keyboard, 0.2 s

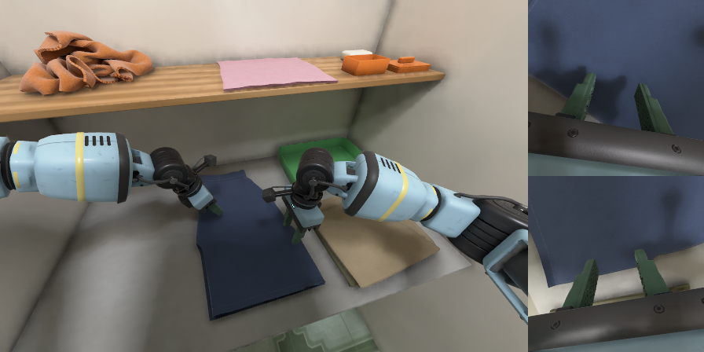R 75 450 280, -13 99 -5, -32 0 95, 46. L -154 457 373, 27 93 26, 63 4 -78, 50. Base. Head -3 42. Camera 1322, 0 67 74, 100 0 0

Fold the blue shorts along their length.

R> a7 r1 w15 e1 L> a4 s14 k2 e5 j2
